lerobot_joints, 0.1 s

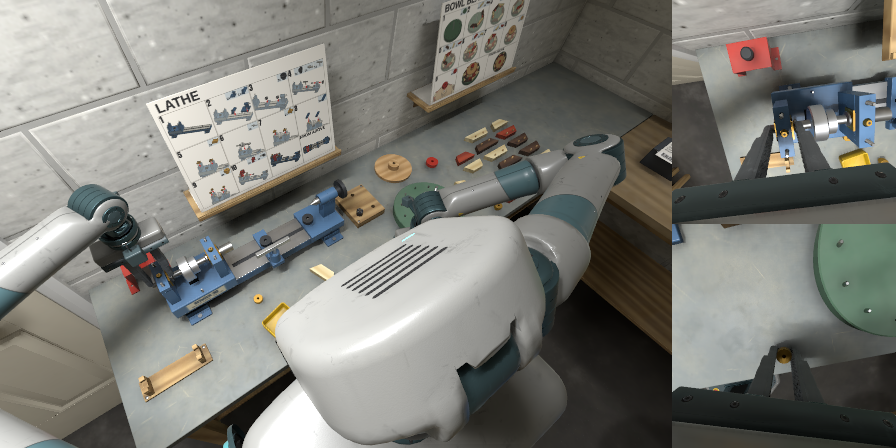R joints 63 79 -102 136 -123 68 -96, 332 -392 20, 0 0 -100, -34 -94 0, 24. L joints 86 41 -90 105 86 -88 64, 592 209 177, 0 0 -100, 1 -100 0, 38. Torso joints 812. Base. Camera 49 83 926, 47 -34 -82, -57 -82 1
{"right_j1.pos": 63.3, "right_j2.pos": 79.2, "right_j3.pos": -102.0, "right_j4.pos": 135.8, "right_j5.pos": -122.9, "right_j6.pos": 68.1, "right_j7.pos": -96.4, "right_grip.pos": 19, "left_j1.pos": 85.6, "left_j2.pos": 41.4, "left_j3.pos": -90.0, "left_j4.pos": 105.4, "left_j5.pos": 86.2, "left_j6.pos": -87.9, "left_j7.pos": 64.3, "left_grip.pos": 30, "t1.pos": 812.0, "forward.pos": 0.0, "left.pos": 0.0, "turn_left.pos": 0.0}

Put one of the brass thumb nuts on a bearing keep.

{"right_j1.pos": 63.4, "right_j2.pos": 79.2, "right_j3.pos": -101.9, "right_j4.pos": 136.0, "right_j5.pos": -122.8, "right_j6.pos": 68.3, "right_j7.pos": -96.4, "right_grip.pos": 0, "left_j1.pos": 85.8, "left_j2.pos": 41.4, "left_j3.pos": -89.9, "left_j4.pos": 105.4, "left_j5.pos": 86.3, "left_j6.pos": -88.1, "left_j7.pos": 64.4, "left_grip.pos": 30, "t1.pos": 810.6, "forward.pos": 0.0, "left.pos": 0.0, "turn_left.pos": 0.0}
